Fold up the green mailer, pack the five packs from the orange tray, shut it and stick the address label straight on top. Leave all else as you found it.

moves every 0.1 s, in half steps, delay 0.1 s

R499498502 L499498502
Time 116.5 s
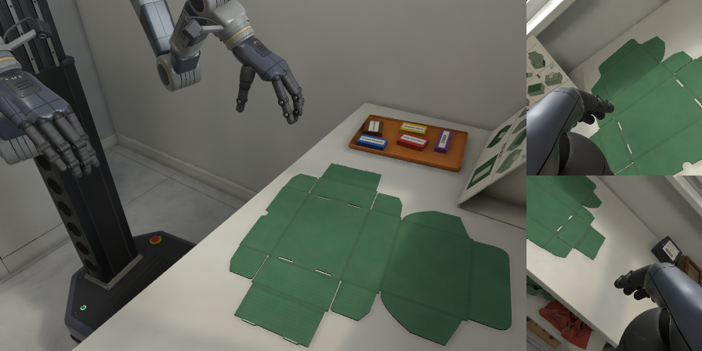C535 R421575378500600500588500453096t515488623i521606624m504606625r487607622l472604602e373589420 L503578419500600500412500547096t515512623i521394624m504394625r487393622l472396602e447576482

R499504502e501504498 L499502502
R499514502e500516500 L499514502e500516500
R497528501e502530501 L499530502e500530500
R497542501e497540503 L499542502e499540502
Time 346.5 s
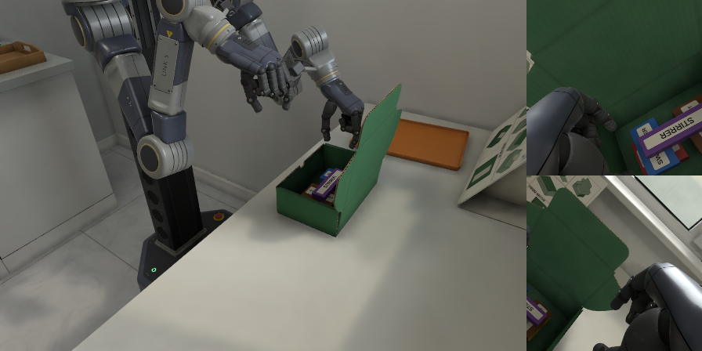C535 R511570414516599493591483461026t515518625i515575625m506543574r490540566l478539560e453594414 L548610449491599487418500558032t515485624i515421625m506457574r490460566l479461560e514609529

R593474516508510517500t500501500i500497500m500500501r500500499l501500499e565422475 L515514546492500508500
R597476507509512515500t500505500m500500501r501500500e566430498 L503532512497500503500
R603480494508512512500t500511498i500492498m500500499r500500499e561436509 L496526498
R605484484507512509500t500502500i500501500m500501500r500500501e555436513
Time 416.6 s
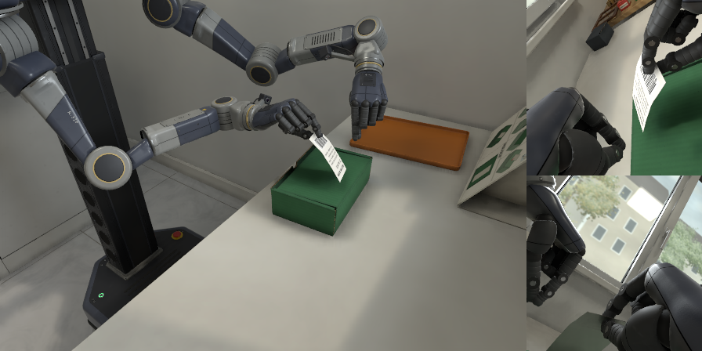C535 R529598427572550451535414463000t517544623i521553624m507545562r490543556l478542551e420604417 L554603436496598480519521596000t511455623i517449625m507455563r490457556l478458551e502583507

R506518496515518491500t502514494 L493506495
R502524496509510495500 L492504492
R494524498 L492504492
R488524503 L494504493
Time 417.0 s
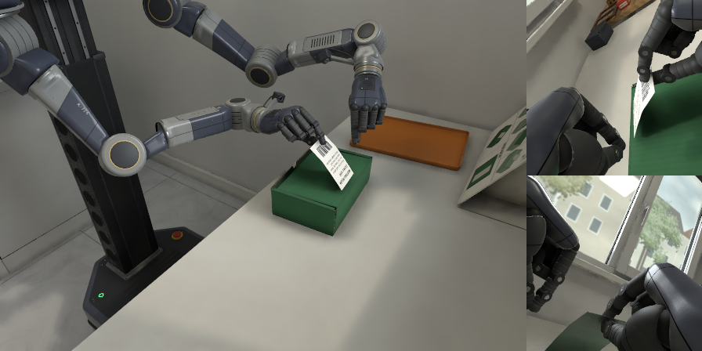C535 R531603426569551448525416451000t517544623i521553624m507545562r490543556l478542551e423602421 L553605435496598480519521596000t511455623i517449625m507455563r490457556l478458551e501584506

R483524508 L494504493
R483524510t503514494i499482491 L493504495
R483526508 L493506495
R483524508 L493506495
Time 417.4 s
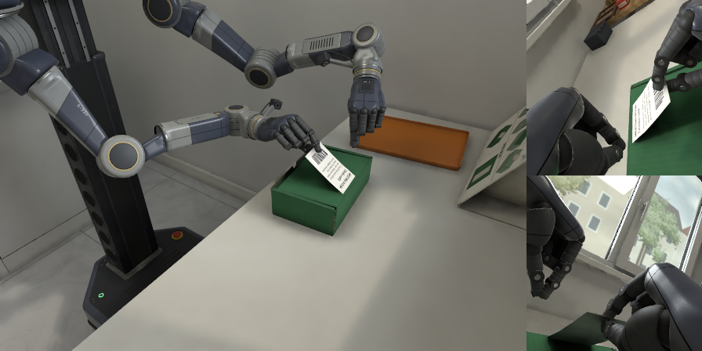C535 R528608427569551448525416451000t517544623i520553624m507545562r490543556l478542551e421603422 L552606434496598480519521596000t511455623i517449625m507455563r490457556l478458551e501585506

R486522507 L493506495
R486524507t504515494i501483492 L494504493
R487524505 L494504493
R490520504 L493506495500502500500
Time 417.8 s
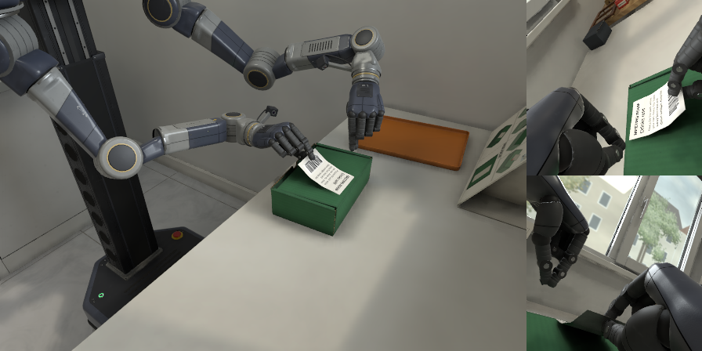C535 R525614429569551448525416451000t517544623i519553624m507545562r490543556l478542551e419605423 L552608433496598480519521596000t511455623i517449625m507455563r490457556l478458551e500586505

R492512503
hold
hold
hold
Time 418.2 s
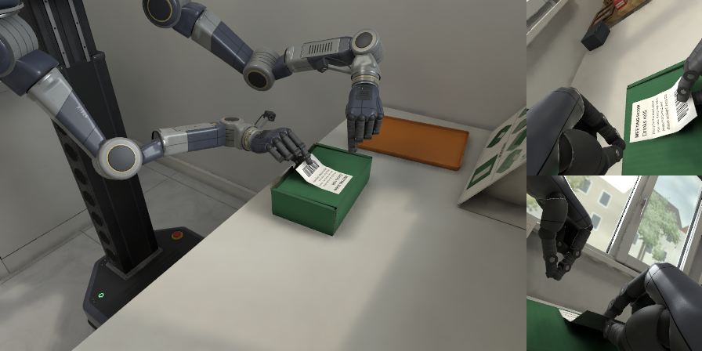C535 R524616430569551448525416451000t517544623i520553624m507545562r490543556l478542551e419605423 L551609432495598480520521596000t511455623i517449625m507455563r490457556l478458551e500586505

hold
hold
Rt505514494 L496498498
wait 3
R497496501500496500500
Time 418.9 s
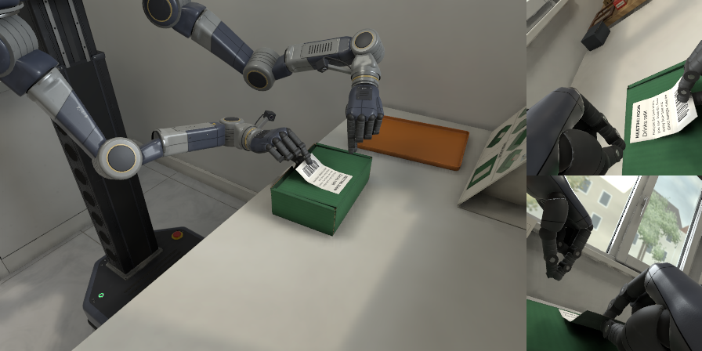C535 R524616430569551448525416451000t518544623i520553624m507545562r490543556l478542551e419605423 L551608432495598480520521596000t511455623i517449625m507455563r490457556l478458551e500586505

R498496499500492500500
hold
hold
hold
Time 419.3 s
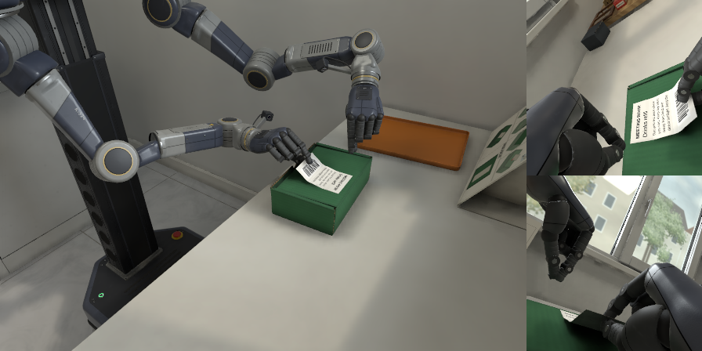C535 R524616430571551451527416452000t518544623i520553624m507545562r490543556l478542551e417606422 L551608432495598480520521596000t511455623i517449625m507455563r490457556l478458551e500586505

hold
R496498498 L473512462e493508491
R495498496 L450530429
L450544429
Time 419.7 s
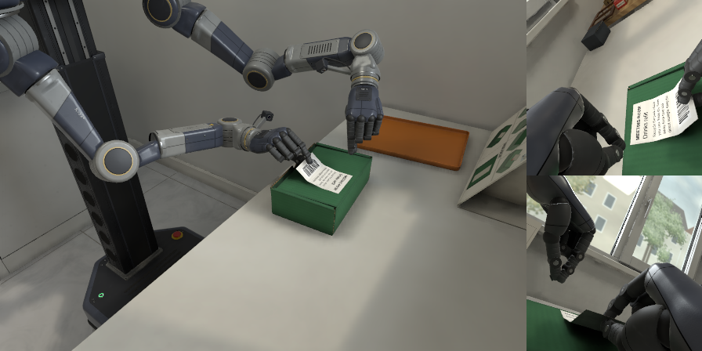C535 R524616430571551451527416452000t518544623i520553624m507545562r490543556l478542551e417606421 L548611427495598480520521596000t511455623i517449625m507455563r490457556l478458551e498588503

L467546451
L483536478
L493520495
L497510501
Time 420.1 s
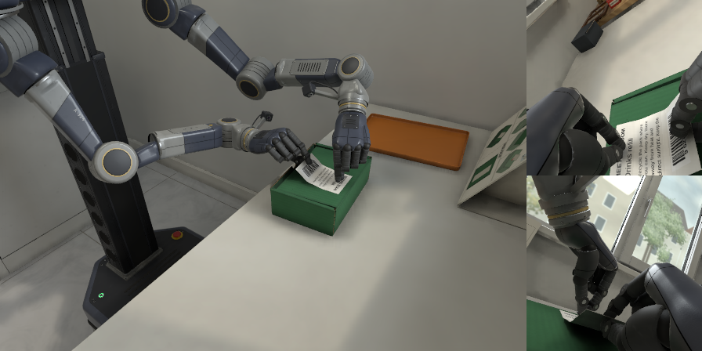C535 R524616429571551451527416452000t518544623i520553624m507545562r490543556l478542551e417606421 L542619418495598480520521596000t511454623i517449625m507455563r490457556l478458551e495591500

R498498499
hold
hold
hold
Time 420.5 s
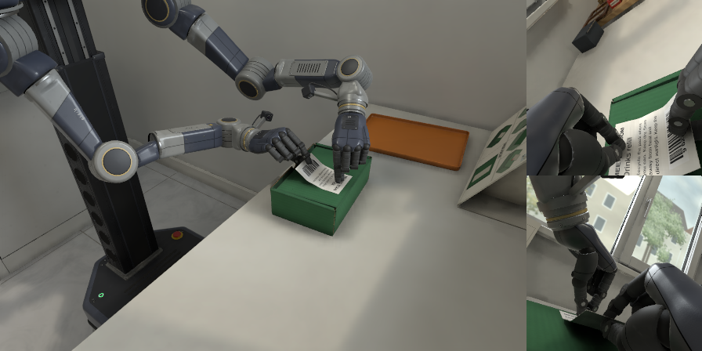C535 R524616429571551451527416452000t518544623i520553624m507545562r490543556l478542551e417606421 L542619418496598479520521596000t511454623i517449625m507455563r490457556l478458551e495591500

hold
hold
R499500497
hold
hold
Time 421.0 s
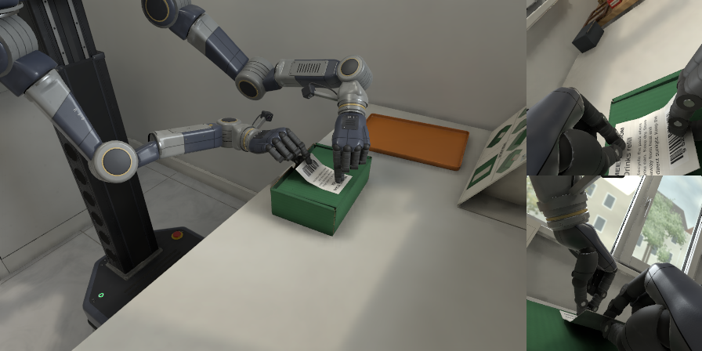C535 R524616429571551451527416452000t518544623i520553624m507545562r490543556l478542551e417606421 L542619418496598479520521596000t511454623i517449625m507455563r490457556l478458551e495591500

L496498500
Rt505514494i500482491 L490488504
L477488512
L467494521
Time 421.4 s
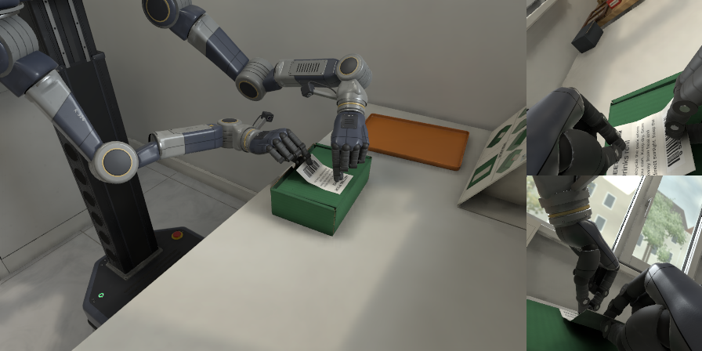C535 R524616429571551451527417452000t518544623i520553624m507545562r490543556l478542551e417606421 L541618419495598480520521596000t510454623i517449625m507455563r490457556l478458551e495591500

L468500519
L476506511
L487512505
L497514503
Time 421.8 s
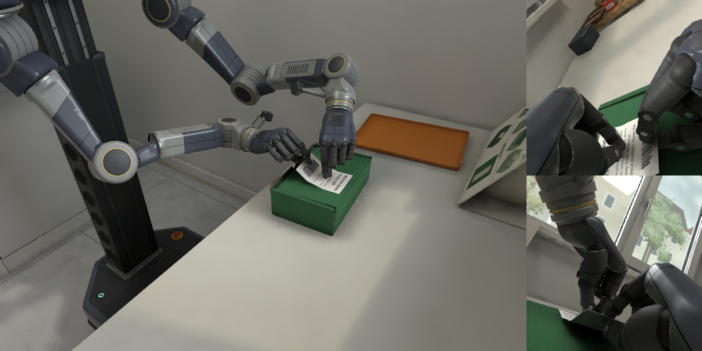C535 R524616429571551451527416452000t518544623i520553624m507545562r490543556l478542551e417606421 L535619422496598479520521596000t508450621i518454623m507455563r490457556l478458551e490597504

L499512502i505526483
R497496501 Lt510479488i504516489
Rt506515493
hold
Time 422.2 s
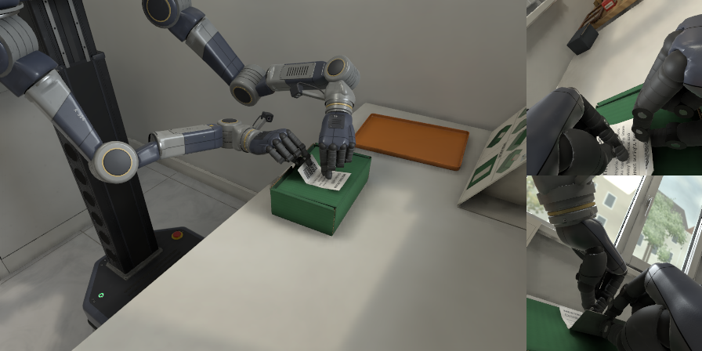C535 R524617429570551451527417452000t518543623i520553624m507545562r490543556l478542551e417606421 L536620422495598480520521596000t509446619i519463619m507454562r490457556l478458551e490597504

Li503515490
L498506499
L498510499
hold
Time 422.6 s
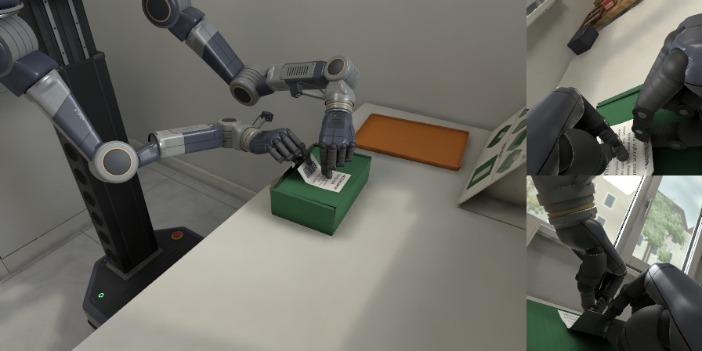C535 R524616429571551451527417452000t518543623i520553624m507545562r490543556l478542551e417606421 L536620422495598479520521596000t509446619i519463619m507454562r490457556l478458551e490597504

hold
L497508501
hold
Rt505512495i500486493
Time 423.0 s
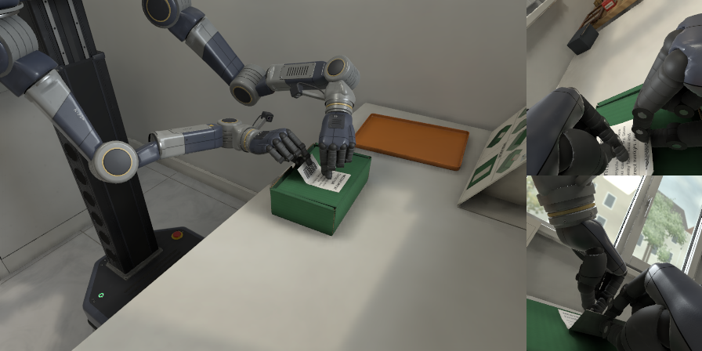C535 R524616429571551451527417452000t518543623i520553624m507545562r490543556l478542551e417606421 L536620422496598479520521596000t509446619i519463618m507454562r490457556l478458551e490597504

Rt502504498i500496498
Rt500499500i500501500
Rt500498500i500503500
Rt500499500
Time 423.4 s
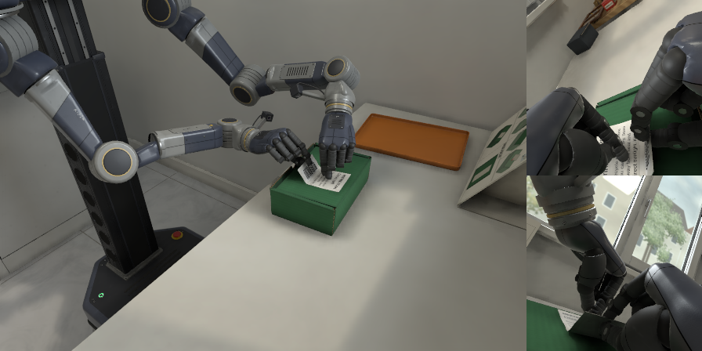C535 R524616429571551451527416452000t518539624i520554624m507545562r490543556l478542551e417606421 L536620422496598480520521596000t509446619i519463619m507454562r490457556l478458551e490597504

hold
Rt501501499i500500501
Ri500499500
Rt501502499i500499500
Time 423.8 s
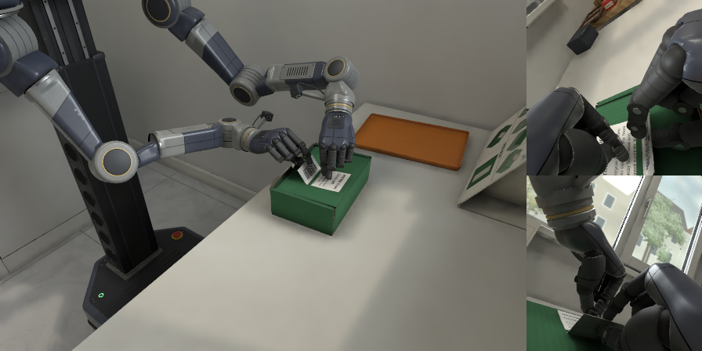C535 R524616429571551451527416452000t517538624i520555625m507545562r490543556l478542551e417606421 L536620422496598479520521596000t509446619i519463619m507454562r490457556l478458551e490597504

hold
Rt502503499
hold
R491498505
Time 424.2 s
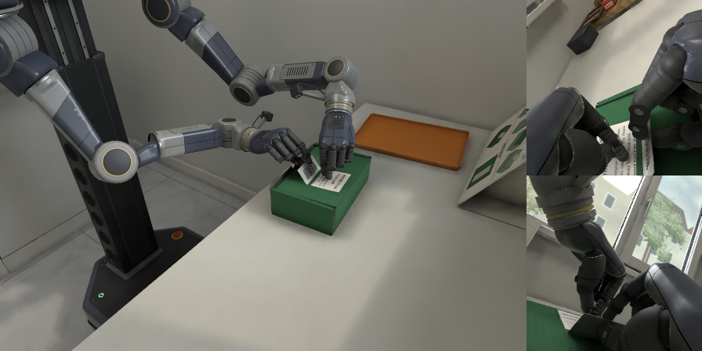C535 R524616429571551451527416452000t518539623i520555624m507545562r490543556l478542551e417606421 L536620422496598479520521596000t509446619i519463619m507454562r490457556l478458551e490597504

R483498508
R480496511
R480496511t501505498
R477496512
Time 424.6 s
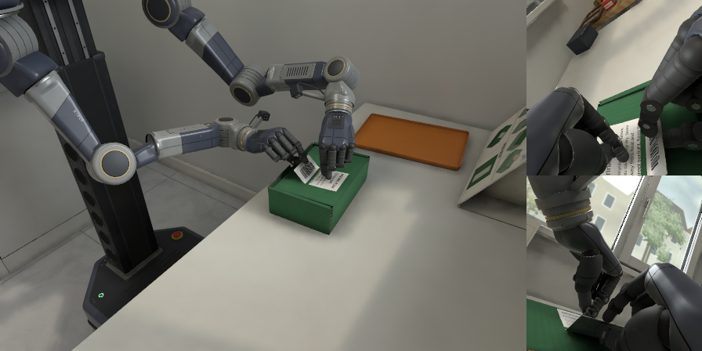C535 R521616431571551451527416452000t519537624i520555624m507545562r490543556l478542551e415607421 L535620423495598480520521596000t509445619i520464618m507454562r490457556l478458551e490597504

R471494516
R464492519t500506498
R457492525
R453490528t500507498
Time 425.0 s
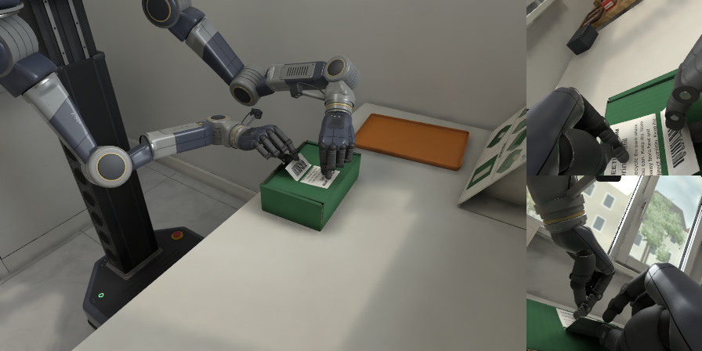C535 R515616434570551451527417452000t519537624i520555624m507545562r490543556l478542551e411610422 L535620423495598480520521596000t509445618i520465617m507454562r490457556l478458551e490597504

R458490528t500508497
R473492517 Li503512492
R488494508t500508497
Rt498497501i499502501m500499503r500498502l500499502
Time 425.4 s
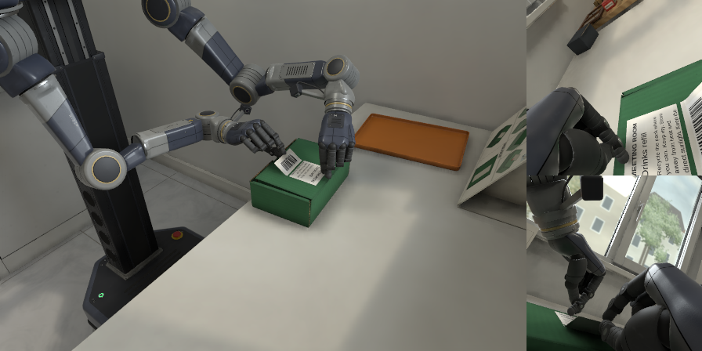C535 R509614438571551451527416452000t519543622i520555624m507545562r490543556l478542551e408611422 L535620423496598480520521596000t509445618i520466617m507454562r490457556l478458551e490597504

Rt498493502i498503500m500498507r500499504l500499503
Rt497492503i498503501m500499508r501497505l501498506
Rt498493502i498503500m500500506r500499506
Rt498495501i498502500m500500504
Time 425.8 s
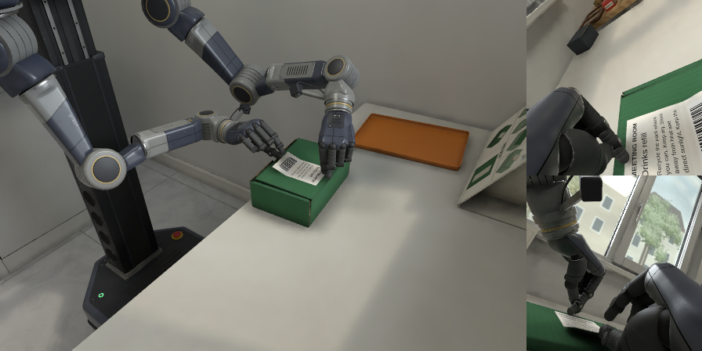C535 R509614439571551451527416452001t516535624i518559625m507544570r490540561l478540556e408611422 L535620422496598480520521596000t509445618i520466617m507454562r490457556l478458551e490597504

R501502498r500500502
Rt499498500r500500501l500500501
Rr500500501
hold
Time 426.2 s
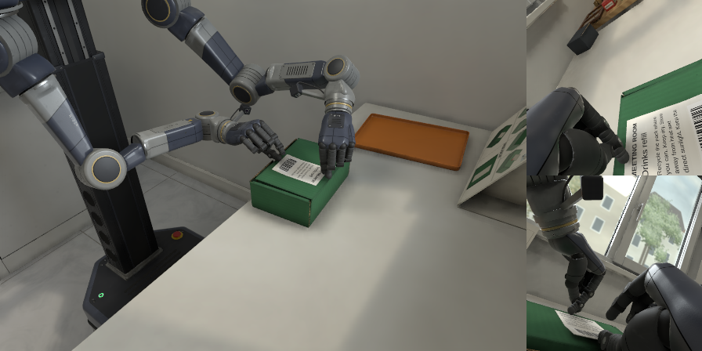C535 R509615438571551451527416452004t515532624i516560625m507543572r490540563l478540557e408611422 L535620422495598480520521596000t509445618i520466617m507454562r490457556l478458551e490597504

Rt500501500
R488500508495494502500 L498500499t509484492i502508495m500501501r500500501l500500501
R469504522485484509500t501502500 L498484499t508501500i499493503m500502504r500501504
R456512531477480514500r500500501 L502472494505506498500t505520505i496475507m500502508r500502508l500501504
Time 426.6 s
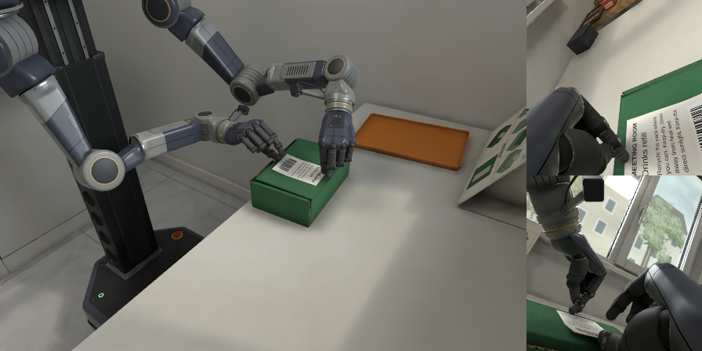C535 R507615441572551452532415458003t515533624i516560625m507543572r490540564l478540558e404613421 L536619423495598480520521596000t509446619i519463619m506454563r490458557l478458552e491597504

R454514537475480513500t500501500m500500501l500499501e451516488 L505470489516514494500t504524505i496471506m500502510r500502505l501502505
R464526534483484510500r500500501e468508493 L509478484523520492500t504524505
R479546530491492505500r500500501 L512486481525524491500t505520505i497479506m500500505r500500502
R496554520i499501501m499500501r500500501l501500501 L510492487520520493500t504509502r500500502l500500502
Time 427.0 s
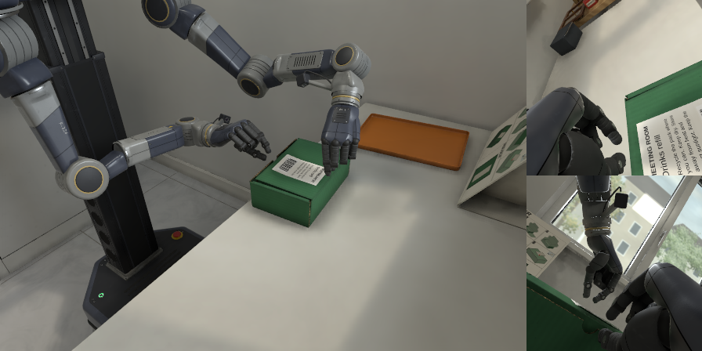C535 R499622448573550454543414473002t515534624i516560625m507543573r490540565l478539559e398615420 L538614420498600495534505594009t512469624i516436625m507456573r490460562l479460556e499585497

R509546510 L504496495510508496500
R517532501 Lt502501500r500500502l500500502
R521522492 L497498501500500500500r500500502
R523510486
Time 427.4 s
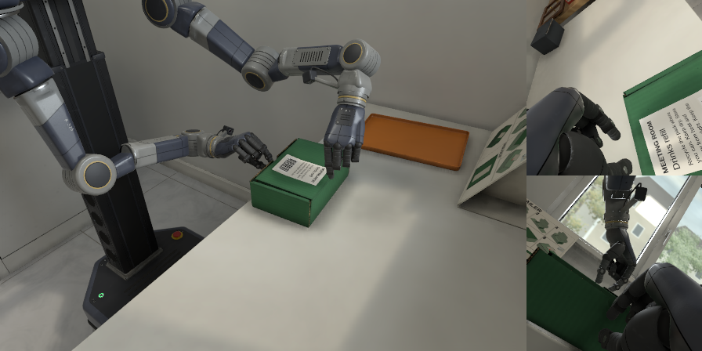C535 R503630449573550453542413474003t515534624i516560626m506543574r490540566l479539560e402613422 L539614420500600500538500593013t515472624i515434626m507456574r490460565l478460558e500582495

R522504485 Ll500501501
R522500485
R520498484
R520498484i500500499 Ll501500500
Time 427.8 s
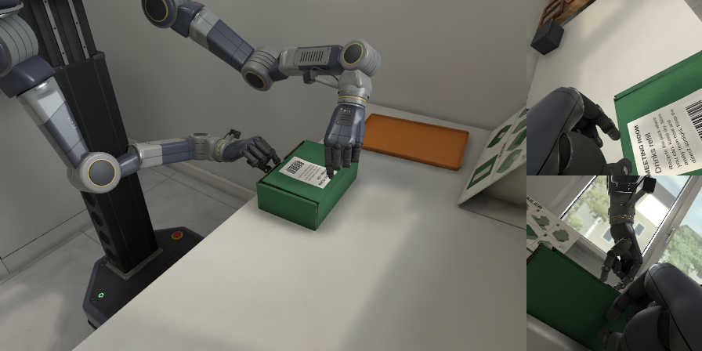C535 R508630445573550453542413474003t515534624i516560626m506543574r490540566l479539560e405612421 L539614420500600500538500593012t515472624i515434626m507456574r490460566l478461559e500582495

R521498487
R517498490
hold
hold
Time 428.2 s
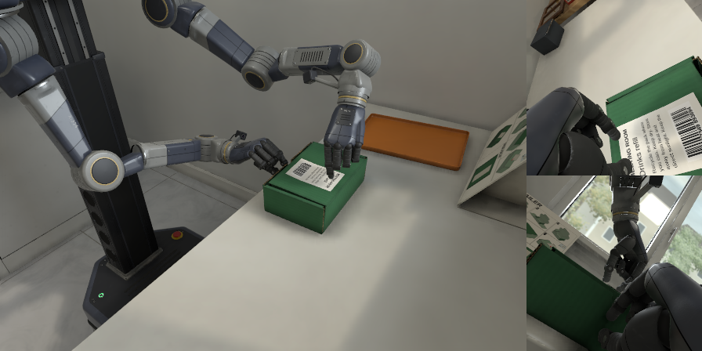C535 R512630443573550453543413474002t515534624i516559625m506543574r490540566l479539560e407611421 L539614420500600500538500593012t515472624i515434626m507456574r490460566l479461559e500582495

Ri499502501
R498498499
hold
hold
hold
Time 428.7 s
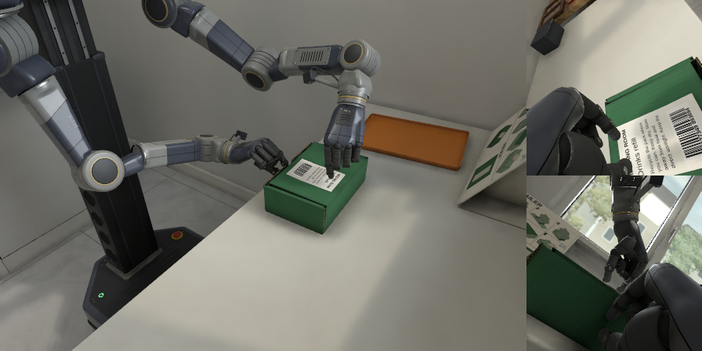C535 R512630443573550454543413474003t515534624i516560625m506543574r490540566l479539560e407611421 L539614420500600500538500593012t515472624i515434626m507456574r490460566l479461559e500582495

hold
Ri500502501 L498510495500504500500
R496498498 L498520490500508500500
L497520492
L499516497
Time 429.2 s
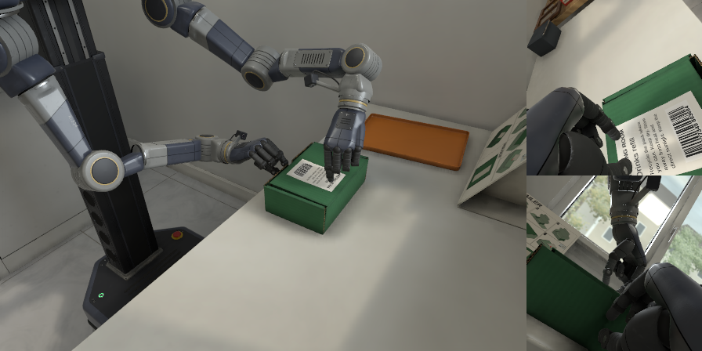C535 R512630443573550454543413474003t515534624i516560626m506543574r490540566l479539560e407612421 L539617418499600500541500591012t515472624i515434626m507456574r490460566l479461559e500581493

R497498501 L498514499501502498500
Ri499501500 L496514500
L488516508i499499500
Ri500499499 L478514515
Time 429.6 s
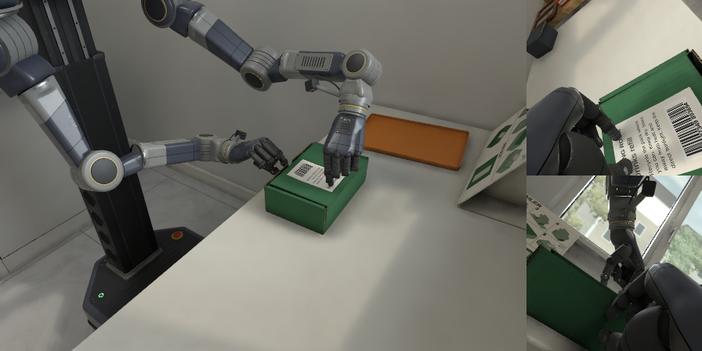C535 R511630443573550454542413474003t515534624i515561626m506543574r490540566l479539560e407611421 L539619418500600499542500591012t515473624i515435625m507456574r490460566l479461559e499582493

L472512521502500501500
L471514522
L470514520i500499500e490522524
L470512520
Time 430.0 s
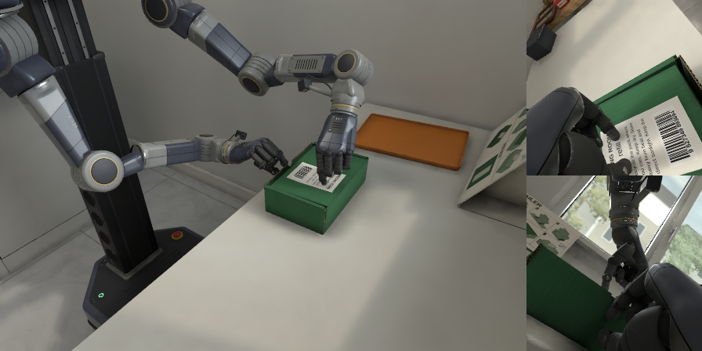C535 R511630443573550454543413474003t515534624i516560625m506543574r490540566l479539560e407611421 L534619421501600498541501591012t514472624i515434625m507456574r490460566l479461559e497588498

L470514520
L472514521
L472512521t502501501
L472512521t502502501
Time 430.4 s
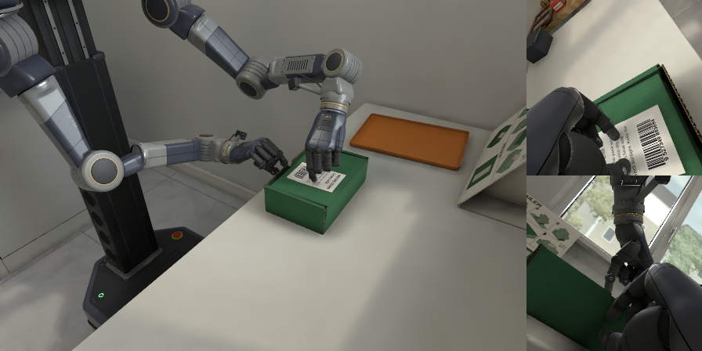C535 R511630443573550454543413474003t515534624i516560625m506543574r490540566l479539560e407611421 L530619424501600499541501591012t514472624i515434625m507456574r490460566l479461559e495591502

L472512519t502502501
L471512518
L471514518t503502500
L473514517t505503501
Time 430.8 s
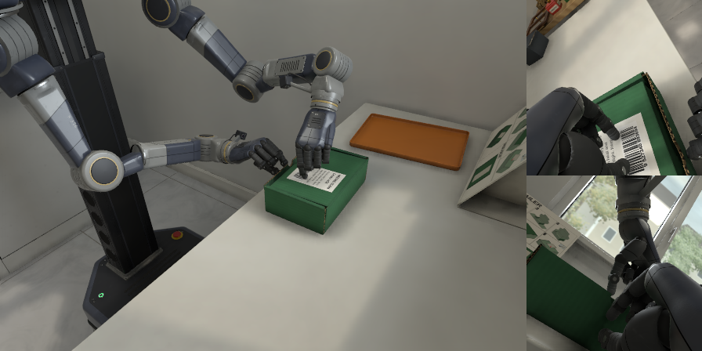C535 R511630443573550454543413474003t515534624i516560625m506543574r490540566l479539560e407611421 L524619428501600499542500591012t512471624i515433625m507456574r490460566l479461559e491596505

L473514517t506503501
L475514518t507504501
L481516514t506504501
Lt505503501
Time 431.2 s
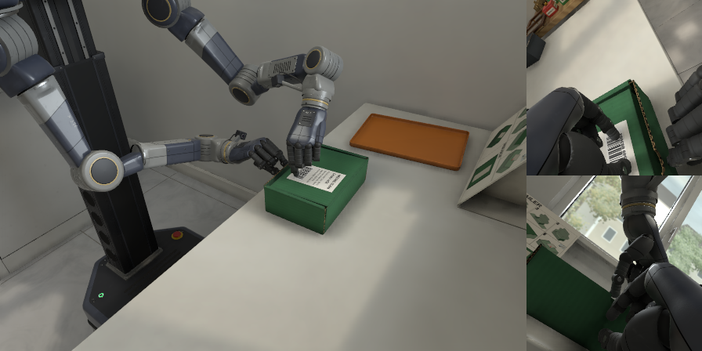C535 R511630443573550454543413474003t515534624i516560625m506543574r490540566l479539560e407611421 L520620431501600499541501591013t515473624i515433625m507456574r490460566l479461559e489599508

Li500500501
hold
R497496501 L494512504
R488482502 L494498504t501502500
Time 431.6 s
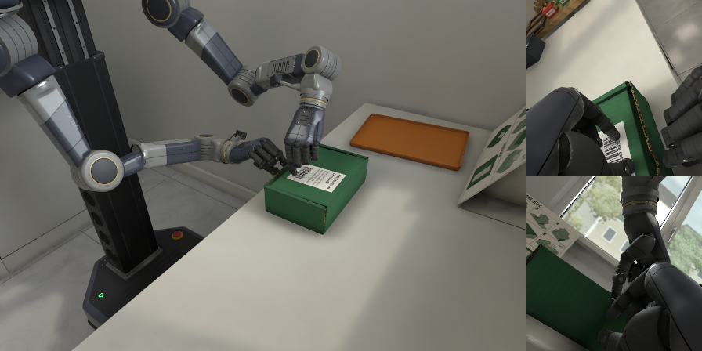C535 R511630443573550454543413474003t515534624i516560625m506543574r490540566l479539560e407611421 L520619431501600499541501591014t518474625i515434626m507456574r490460566l479461559e489599508

R479466504 L495482502t500501500i501500500
R472462505 L496464500t497499500
R471464507 L496458500t497498499i500500499
R481478505 L496472500
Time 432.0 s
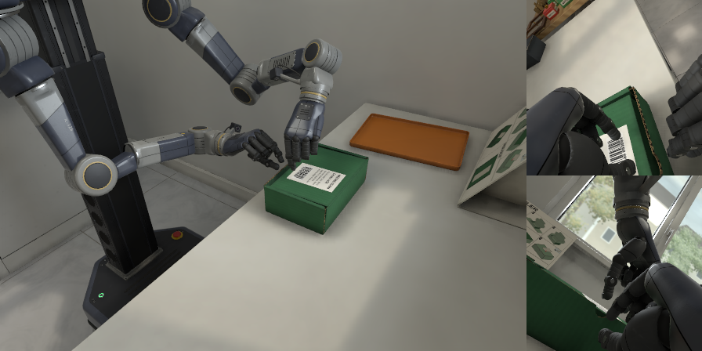C535 R506623445573550454543414473003t515534624i516560625m506543574r490540566l479539560e402613420 L519614432500600500542500591014t517474625i516434626m507456574r490460566l479461559e491597507

Lt498499500
hold
hold
L498498499
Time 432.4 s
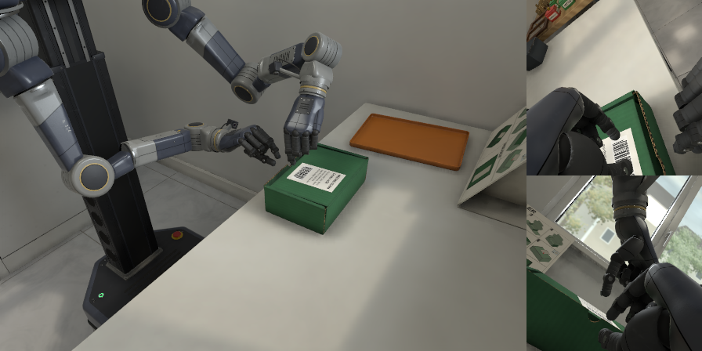C535 R506622445573550454543413474003t515534624i516560625m506543574r490540566l479539560e401613420 L519612432500600500542500591013t515473625i515434625m507456574r490460566l479461559e491596507

hold
R497500501
R497500501
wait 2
R481474474505498509500t500491500i499509500 L511478531495488502500t500508499i500492500
R461448449511496515500t500482500i499518500 L525456563488476503500t500517499i500483500
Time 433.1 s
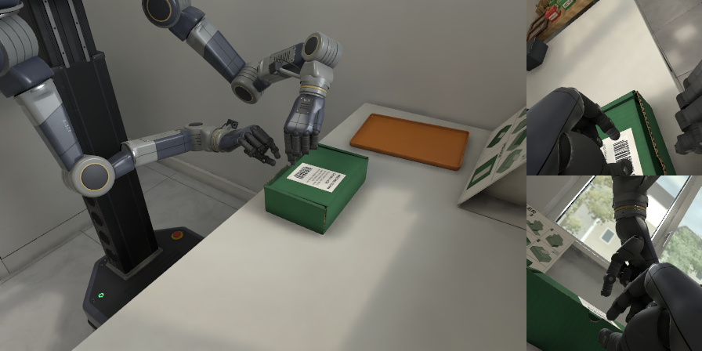C535 R505620443572553455545415473004t515533624i516561625m506543574r490540566l479539560e398614419 L521611434499600499539501592015t515474625i515432625m507456574r490460566l479461559e491597508

R453436437512496518500t500475500i499525500 L530446578485470504500t500524499i500476500
R455438437512496518500t500473500i500527500 L531450576485470504500t500526500i500476500
R457440434512496518500t500476500i500523500 L529454571488470503500i500483500e492506538
R458442430510496517500i500515500 L525458565488470502500i500491500
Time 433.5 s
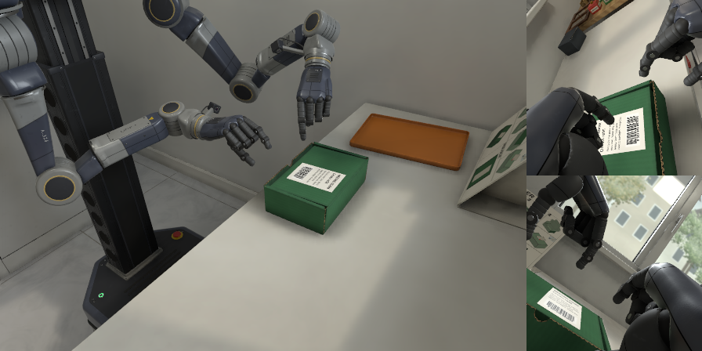C535 R495607429565567463558426467051t515502625i515592625m506543574r490540566l479539560e379618422 L527600450498599487517513598058t515503624i515404625m507456574r490460566l479461559e488599517

R460446426508496517500 L519460562491470501500
R460452424506494516500 L515464561491470501500
R462458421507492514500 L514466560491468501500
R464460417507492514500 L514468560492468499500
